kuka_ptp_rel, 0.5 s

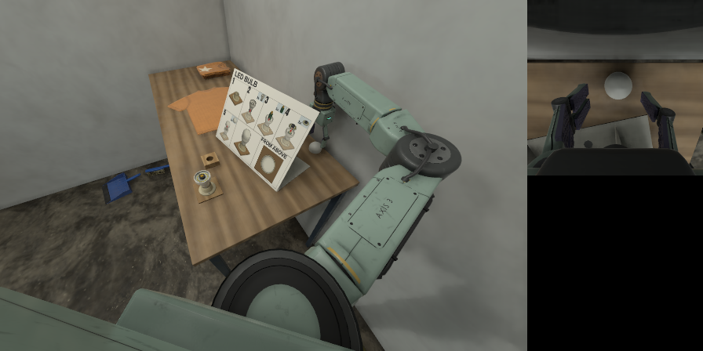R joints 42 99 -90 74 -86 92 -97, 849 -61 67, 5 -7 -100, -77 -64 0, 83. Torso joints 618. Base. Camera 230 17 542, 61 14 -78, 23 -97 0

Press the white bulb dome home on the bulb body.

PTP_REL {A1 0.75, A2 -1.38, A3 -1.04, A4 0.68, A5 -1.05, A6 -1.47, A7 -0.12}
GRIP(74.3)
